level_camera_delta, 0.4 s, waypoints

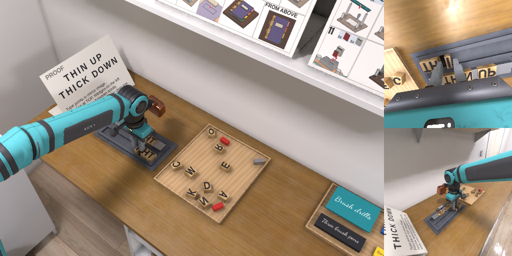R -190 1091 889, 0 100 0, -80 0 60, 25. Base. Camera 1137, 0 75 67, 100 -1 0

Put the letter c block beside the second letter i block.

R522475489500528500520 B500500500
